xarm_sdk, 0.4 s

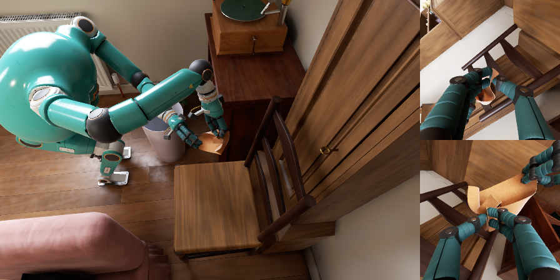R 685 -348 834, 23 -26 -94, -45 82 -34, 0, tips 0 -12 143, 12 2 144, -12 4 145. L 603 -323 736, 63 -76 -14, 40 47 -79, 0, tips 0 8 146, 12 -4 146, -12 -4 148. Camera 601 -812 1502, 6 55 -84, 100 -10 0
right.set_servo_cartesian([684.6, -347.8, 834.2, -159.8, 4.3, -149.9])
right.set_gripper_position(0)
right.move_thumb(0.0, -12.5, 142.8)
right.move_index(11.5, 1.8, 144.2)
right.move_middle(-11.5, 3.8, 145.0)
left.set_servo_cartesian([603.2, -323.1, 736.4, -100.2, 36.9, -146.7])
left.set_gripper_position(0)
left.move_thumb(0.0, 7.7, 146.1)
left.move_index(11.5, -3.5, 146.5)
left.move_middle(-11.5, -4.1, 148.2)

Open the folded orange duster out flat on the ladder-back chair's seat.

right.set_servo_cartesian([712.4, -333.6, 823.4, -159.7, 4.5, -146.2])
right.move_thumb(0.0, 4.6, 134.4)
right.move_index(11.5, -10.8, 137.8)
right.move_middle(-11.5, -11.3, 137.0)
left.set_servo_cartesian([603.5, -319.2, 745.1, -104.9, 20.4, -151.7])
left.move_thumb(0.0, -19.1, 130.8)
left.move_index(11.5, 14.9, 136.4)
left.move_middle(-11.5, 18.8, 135.3)
